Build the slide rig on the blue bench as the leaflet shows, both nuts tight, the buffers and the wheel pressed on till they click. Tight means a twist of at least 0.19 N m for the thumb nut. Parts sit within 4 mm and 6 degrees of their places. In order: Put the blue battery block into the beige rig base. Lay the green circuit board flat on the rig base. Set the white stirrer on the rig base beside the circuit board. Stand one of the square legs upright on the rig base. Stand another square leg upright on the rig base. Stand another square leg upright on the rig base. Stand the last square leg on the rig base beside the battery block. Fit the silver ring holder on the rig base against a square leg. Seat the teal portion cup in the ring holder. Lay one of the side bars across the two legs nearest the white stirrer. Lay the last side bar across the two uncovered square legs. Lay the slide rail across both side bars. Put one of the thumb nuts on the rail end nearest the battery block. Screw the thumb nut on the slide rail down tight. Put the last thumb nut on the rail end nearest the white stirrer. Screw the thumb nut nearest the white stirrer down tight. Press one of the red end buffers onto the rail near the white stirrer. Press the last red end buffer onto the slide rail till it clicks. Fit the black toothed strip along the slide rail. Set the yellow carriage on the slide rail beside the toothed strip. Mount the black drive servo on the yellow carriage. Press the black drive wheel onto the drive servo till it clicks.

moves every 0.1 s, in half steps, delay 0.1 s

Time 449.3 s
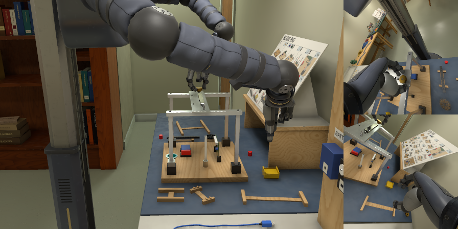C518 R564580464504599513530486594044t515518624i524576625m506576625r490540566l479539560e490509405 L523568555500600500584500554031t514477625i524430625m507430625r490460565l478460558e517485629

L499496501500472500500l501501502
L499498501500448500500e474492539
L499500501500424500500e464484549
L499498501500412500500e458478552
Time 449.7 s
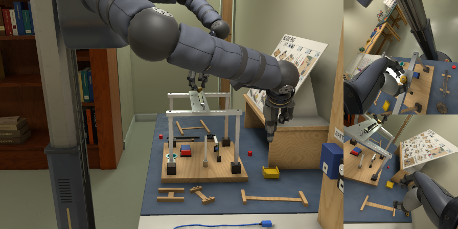C518 R564580463504599513530486594044t515518624i524576625m506576625r490540566l479539560e490509405 L523568555500600500559500581031t514477625i524430625m507430625r490460566l479461560e512483636

L499498501500416500500e464472540
L499500499500422500500e479462522
L500500497499436499500e493454504
L500500497499452499500e501458496
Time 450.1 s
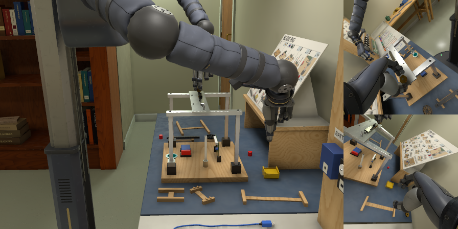C518 R564580464504599513530486594044t515518624i524576625m506576625r490540566l479539560e490509405 L523568556500600500505500600032t514477625i524430625m507430625r490460566l479461560e507475641

L499498499500460500500e494486503
L497498500500460503500e476528527
Re497504500 L499500501500456500500
L500500503501446499500
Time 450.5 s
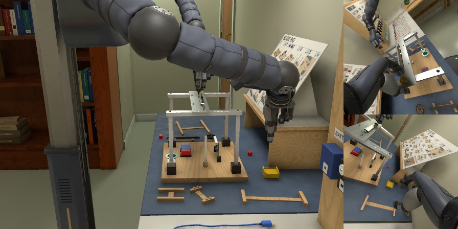C518 R564580463504599513530486594044t515518624i524576625m506576625r490540566l479539560e490509406 L522567555499600500474500597032t514477625i524430625m507430625r490460566l479461560e503479646

L500502503500434500500
L503498500500424500500
L503498500501412499500e487572496
L503498500500406497500e508570474
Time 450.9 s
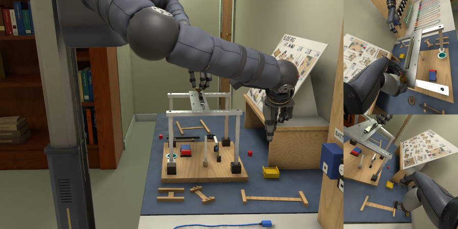C518 R564580464504599513530486594044t515518624i524576625m506576625r490540566l479539560e490509405 L522567556499600501427499568032t514477625i524430625m507430625r490460566l479461560e496496649

L501500499500404497500e528572454
L501502499501402499500e542574434
L500502497500402500500e546576419
L497502497503412500500e537570419
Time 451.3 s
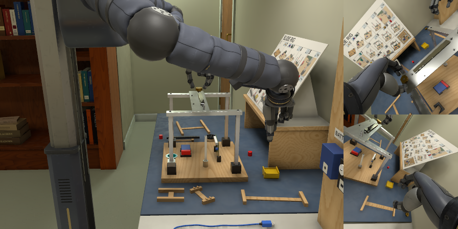C518 R564580464504599513530486594044t515518624i524576625m506576625r490540566l479539560e490509405 L523567556500600499400500501032t514477625i524430625m507430625r490460566l479461560e503511637

L497502497503432500500e526556430
L499500499503446500500e516542443
L499502499501450501500e526520447
L497502497501452501500e560460444
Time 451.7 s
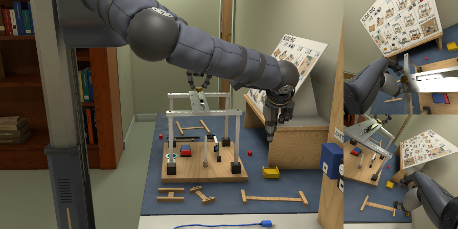C518 R564580464504599513530486594044t515518624i524576625m506576625r490540566l479539560e490509405 L523567555500600499410500456032t514477625i524430625m507430625r490460566l479461560e507520625

L500500500501454501500e577420441
L504500501501464501500e557430455
L500506500501482501500e528464474
L499508501e513482487
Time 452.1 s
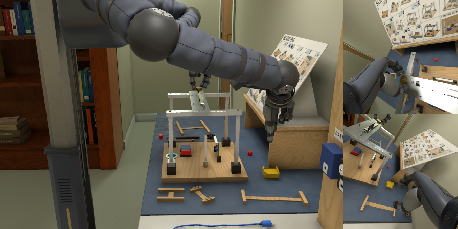C518 R564580463504599513530486594044t515518624i524576625m506576625r490540566l479539560e490509405 L523568555500600500424500435032t514477625i524430625m507430625r490460566l479461560e519508616

L499506504e507484493
Le504488496
hold
hold
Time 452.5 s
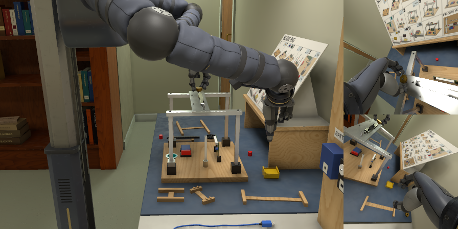C518 R564580464504599513530486594044t515518624i524576625m506576625r490540566l479539560e490509405 L523569556500600500424500435032t514477625i524430625m507430625r490460566l479461560e520505615

Lt501495500i500505500m500504500
Lt501494500
Lt500494500i500506500m500505500
Lt500495500i500506500m500505500
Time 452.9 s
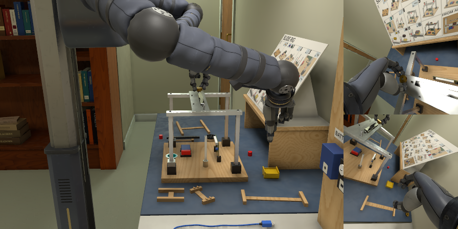C518 R564580464504599513530486594044t515518624i524576625m506576625r490540566l479539560e490509405 L523569555500600500424500435022t515472625i524435626m507434625r490460566l479461560e520505615

Lt500498500i499503500m500505500
Lt500500499i499500499m500505500
Lt500495499i499504499m500501500
Lt501489498i499506499m500501499r500500498l500499498
Lt501487497m500502498r500500497l501500497
